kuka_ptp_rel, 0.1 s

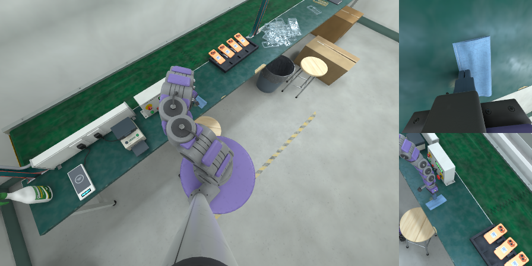R joints -13 26 31 17 -64 8 2, 511 -313 770, 3 -34 -94, 8 -93 35, 0. Torso joints 173. Camera 16 100 1696, 27 -25 -93, -68 -73 0

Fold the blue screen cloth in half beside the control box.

PTP_REL {A1 -0.01, A2 0.10, A3 -0.07, A4 -0.03, A5 0.39, A6 -0.06, A7 -0.16}
GRIP(0.0)
SET_torso({t1 1.4})
